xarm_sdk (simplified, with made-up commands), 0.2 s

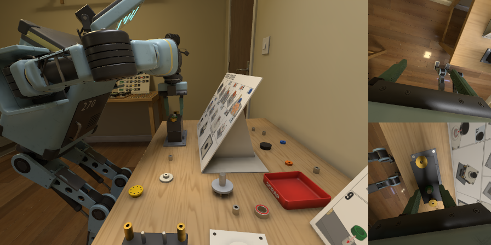R 486 -72 122, 0 0 -100, 100 -1 0, 46. L 448 363 248, 0 0 -100, 0 -100 0, 110. Base. Camera 570 -757 297, -6 95 -30, 100 5 -5
right.set_servo_cartesian([486.1, -71.8, 121.7, 180.0, -0.1, 89.6])
right.set_gripper_position(358)
left.set_servo_cartesian([447.6, 362.6, 247.6, 179.9, 0.0, 0.0])
left.set_gripper_position(850)
base.move(0.0, 0.0, 0.0)

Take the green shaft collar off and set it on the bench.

right.set_servo_cartesian([486.0, -72.8, 114.7, 179.9, -0.2, 89.7])
left.set_servo_cartesian([447.6, 362.7, 247.6, 179.9, 0.0, 0.0])
